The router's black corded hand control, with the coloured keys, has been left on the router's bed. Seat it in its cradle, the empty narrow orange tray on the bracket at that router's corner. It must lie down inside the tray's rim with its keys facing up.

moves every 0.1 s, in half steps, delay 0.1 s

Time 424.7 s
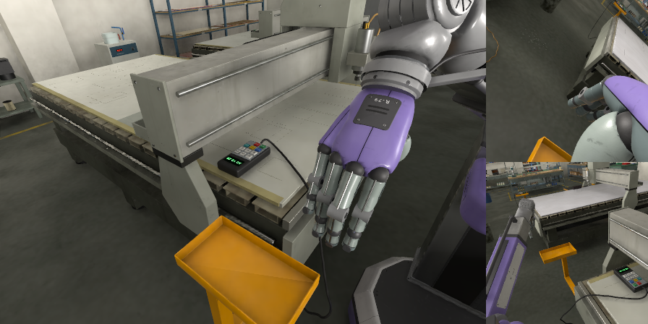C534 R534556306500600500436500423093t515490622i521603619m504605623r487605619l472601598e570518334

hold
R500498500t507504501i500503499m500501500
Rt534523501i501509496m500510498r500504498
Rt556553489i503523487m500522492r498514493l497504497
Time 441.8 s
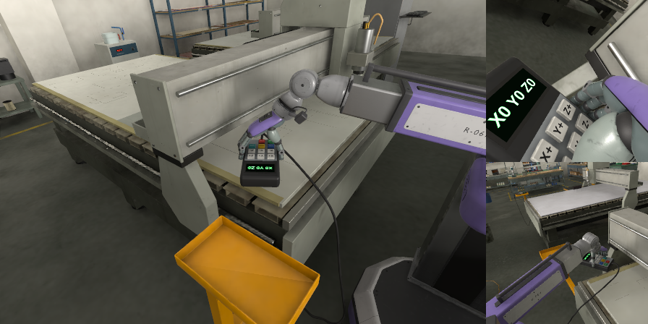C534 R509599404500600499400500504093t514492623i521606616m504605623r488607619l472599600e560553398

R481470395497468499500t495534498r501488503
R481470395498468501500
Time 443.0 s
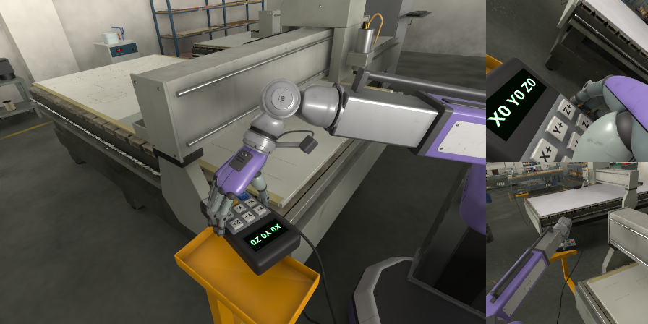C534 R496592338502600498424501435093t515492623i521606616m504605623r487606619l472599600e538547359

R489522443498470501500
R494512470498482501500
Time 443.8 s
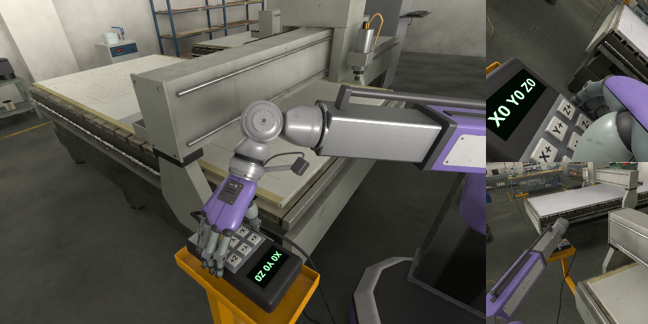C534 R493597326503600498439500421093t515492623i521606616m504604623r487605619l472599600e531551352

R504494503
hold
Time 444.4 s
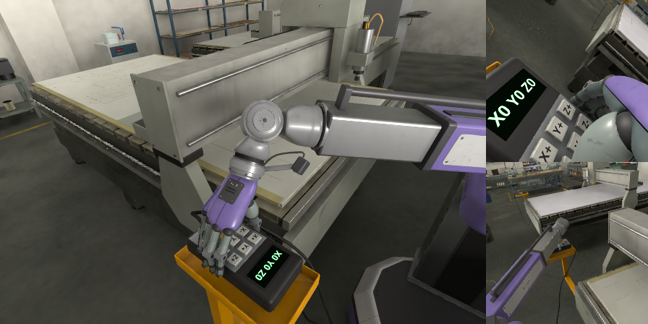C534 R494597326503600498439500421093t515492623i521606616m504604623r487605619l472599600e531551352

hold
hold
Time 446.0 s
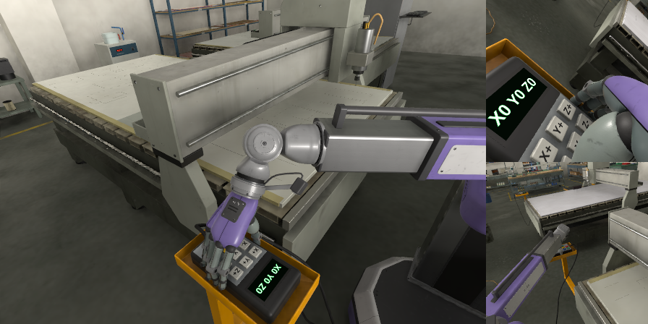C534 R494608327502600499439501421093t516492623i521606616m504604623r487605619l472599600e531560352

Rt498508501i500497501m500494501r500495501
Rt500499500i500501500m500501500r500501500
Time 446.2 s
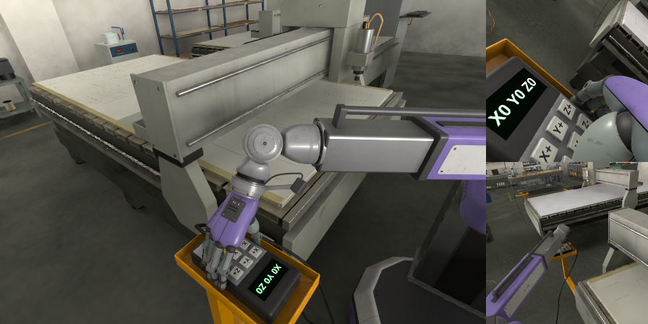C534 R494608327502600499439501421093t516491623i521606616m504605623r487605619l472599600e531560352

R503500501r500500501l500501500
Ri500500499m500501500r500500501
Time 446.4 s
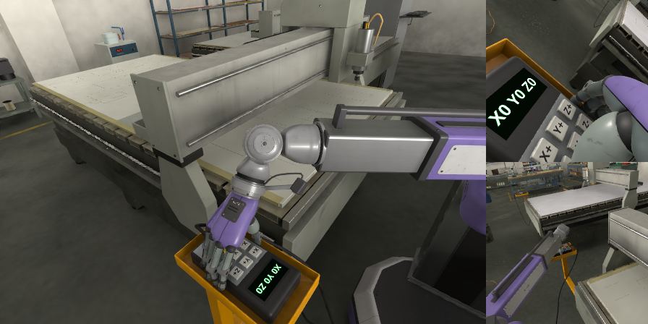C534 R494608327502600499439501421093t516490622i521608616m504606622r487607618l472599600e531560352

R502498499t500499499i500500499r501500500l500502499
R500490500t500496498i500503498m500502499r500504498l500503498
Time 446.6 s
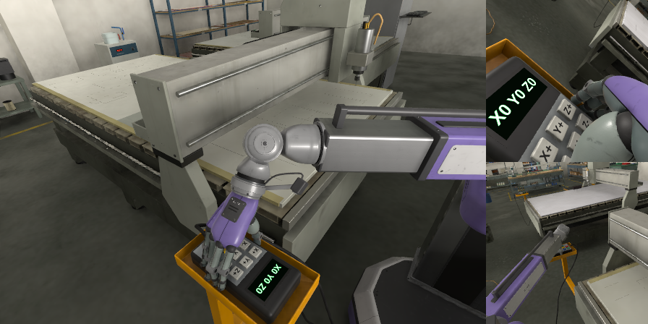C534 R494608327502600499439501421093t516490622i521608615m504607622r487608619l472600599e531560352

R500474500t500494497i500505497m500504497l500504498
R500444500t499494497i500503498r500505497
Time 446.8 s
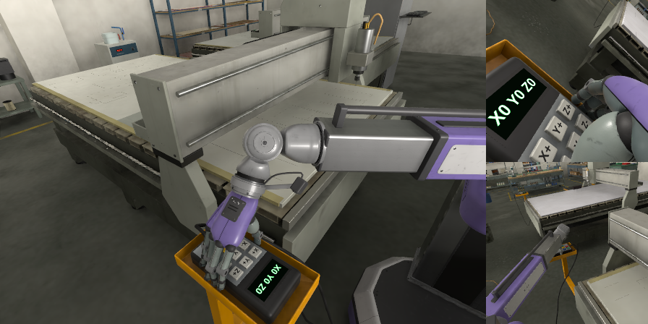C534 R494607327502600499439501421093t516489621i521610614m504608622r487609618l472602598e531560352

R503422501m500502499r500502499
R513412503t499497498i500501500m500503498r500502498l500504497
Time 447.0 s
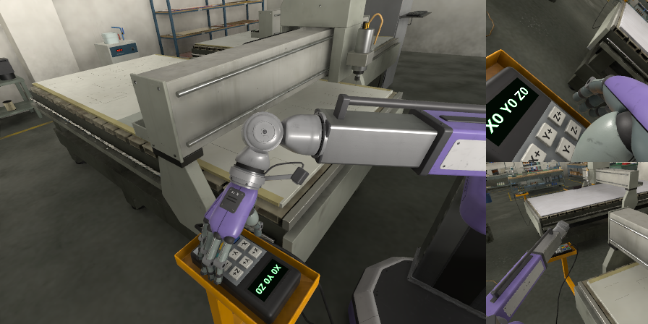C534 R494600327502600499439501421093t516485619i521612613m504610620r487612616l472604597e531555352

R523414506500502500500t500498499i500502500l500504497
R525424505l500504497
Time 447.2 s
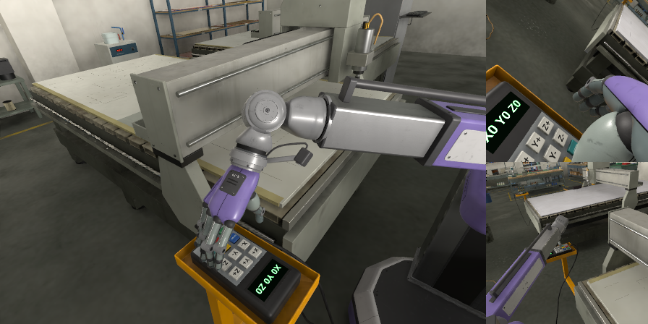C534 R495591327502600499439500421093t515483618i521613613m504612619r487613615l472606596e532548353

R521440503500500500500i500500501
R514466502i500499501
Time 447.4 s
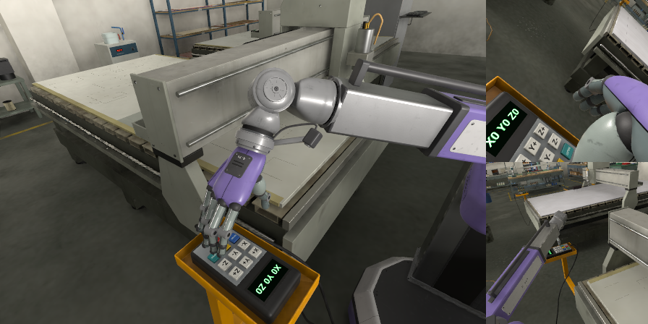C534 R498583328502600499439500421093t515483618i521614613m504613618r487614615l472608594e535541353

Ri500498502
hold
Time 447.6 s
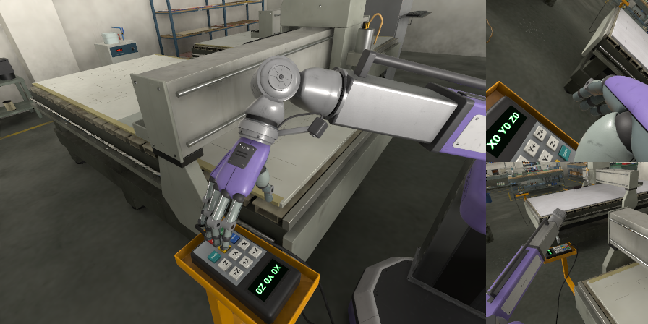C534 R499581328502600499439500421093t515482618i521613613m504613618r487614615l472608594e536537353

R500500500i500498501
R500498500
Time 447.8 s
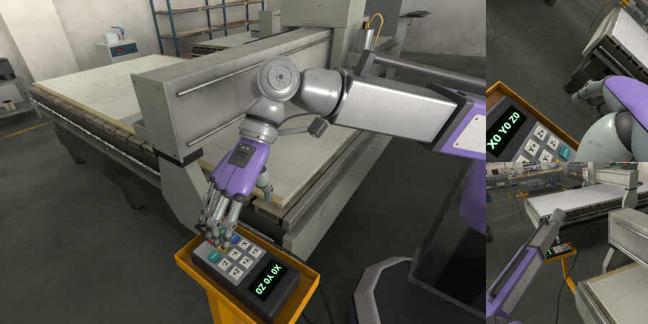C534 R499581328502600499439500421093t515482618i521612614m504613618r487614615l472608594e536537353

hold
hold
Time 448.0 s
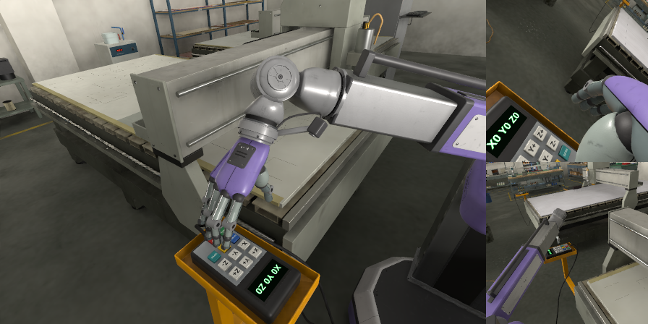C534 R499581328502600499439500421093t515482618i521611615m504613618r487614615l472608594e536537353

hold
hold
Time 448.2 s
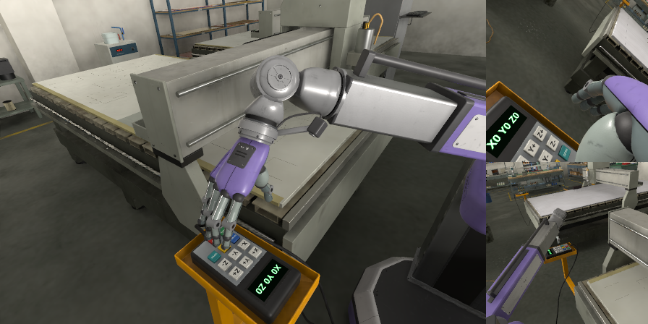C534 R499581328502600499439500421093t515482618i521611615m504613618r487614615l472608594e536537353

hold
hold
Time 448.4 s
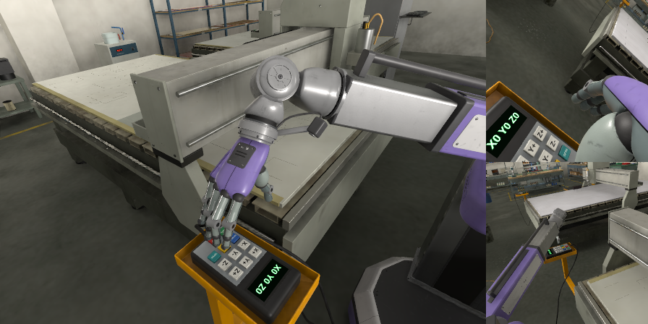C534 R499581328502600499439500421093t515482618i521611615m504613618r487614615l472608594e536537353

done
